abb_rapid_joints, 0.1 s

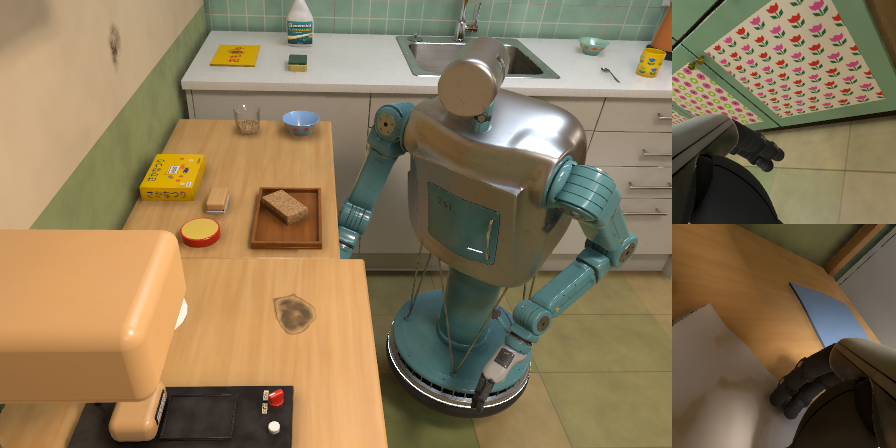R joints 31 15 -33 54 -11 -79 134, 421 -352 321, 0 -2 -100, -20 -98 2, 40, tips 16 20 124, 24 75 126, 6 75 125. L joints -28 11 -9 120 -14 -35 23, 290 220 448, 0 0 -100, -100 0 0, 96, tips 15 12 123, 21 -106 124, 4 -106 125. Torso joints 86. Camera 1169 469 1519, -61 -54 -58, -68 73 3
T_ROB_R: MoveAbsJ [30.8,14.9,-33.0,53.7,-11.3,-79.4,133.8], vmax, fine, tool0;
T_ROB_R: g_MoveTo 39.9;
T_ROB_R: Set_thumb [16.1,19.8,124.4];
T_ROB_R: Set_index [24.0,74.7,125.7];
T_ROB_R: Set_middle [5.7,74.6,125.4];
T_ROB_L: MoveAbsJ [-28.3,11.1,-8.5,120.5,-14.0,-34.6,23.1], vmax, fine, tool0;
T_ROB_L: g_MoveTo 96.0;
T_ROB_L: Set_thumb [15.2,11.9,123.1];
T_ROB_L: Set_index [21.2,-105.6,124.3];
T_ROB_L: Set_middle [4.1,-106.2,125.3];
Set_torso [86.1];

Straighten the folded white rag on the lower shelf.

T_ROB_R: MoveAbsJ [30.0,16.4,-35.6,55.0,-12.9,-75.8,129.9], vmax, fine, tool0;
T_ROB_R: g_MoveTo 41.1;
T_ROB_R: Set_thumb [18.0,19.3,125.1];
T_ROB_R: Set_index [24.3,74.2,125.7];
T_ROB_R: Set_middle [6.7,75.5,126.4];
T_ROB_L: MoveAbsJ [-28.3,11.1,-8.6,120.5,-14.0,-34.7,23.1], vmax, fine, tool0;
